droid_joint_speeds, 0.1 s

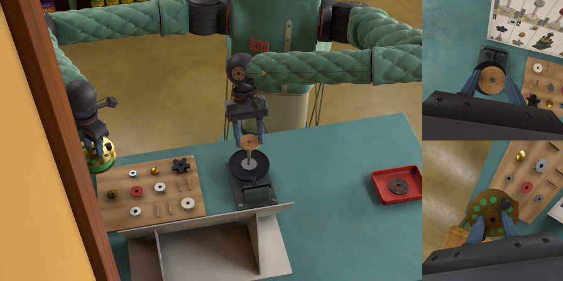R joints 105 68 -87 106 -80 105 -110, 699 -458 145, 0 0 -100, 50 86 0, 37. L joints 120 25 -99 122 89 -91 -67, 624 -25 153, 44 16 -88, 33 -95 0, 53. Torso joints 455. Camera 1808 104 1514, -65 -13 -75, -16 99 -4

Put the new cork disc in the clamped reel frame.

[0.00, 0.00, 0.00, 0.00, 0.00, 0.00, 0.00, 0.76, -0.03, 0.01, -0.02, 0.02, -0.04, 0.02, 0.01, 0.54, 0.000]
